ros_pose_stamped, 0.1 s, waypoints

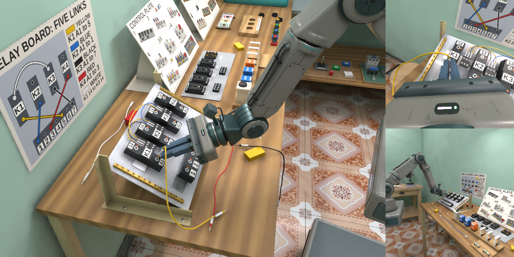R 645 329 129, 77 55 -34, 63 -74 24, 5. Base. Camera 298 831 708, 36 -68 -64, -88 -47 -1
pose: {position: {x: 0.6446, y: 0.3286, z: 0.1292}, orientation: {x: -0.741, y: -0.346, z: -0.565, w: 0.105}}
gripper: {position: 0.0046}
base: {forward: 0.0000, left: 0.0000, turn_left: 0.000}

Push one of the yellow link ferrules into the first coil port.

pose: {position: {x: 0.6482, y: 0.3304, z: 0.1232}, orientation: {x: -0.741, y: -0.346, z: -0.565, w: 0.105}}
gripper: {position: 0.0000}
